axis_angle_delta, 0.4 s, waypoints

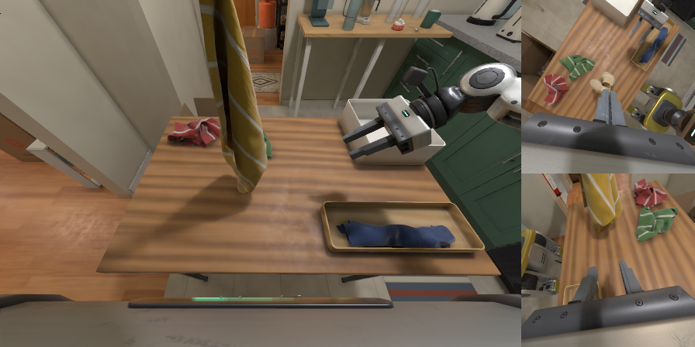R 401 -213 1048, 0 77 -64, 100 0 0, 40. L 409 61 1322, 12 -33 -94, -94 -34 0, 2. Base. Head 0 54. Camera 113 0 1339, 58 0 -81, 0 -100 0

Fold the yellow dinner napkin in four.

right position: 0.0 0.0 0.0
left position: 0.1 0.0 0.1; rotation: 0.01 0.00 1.00 12.3; gripper: 0.3
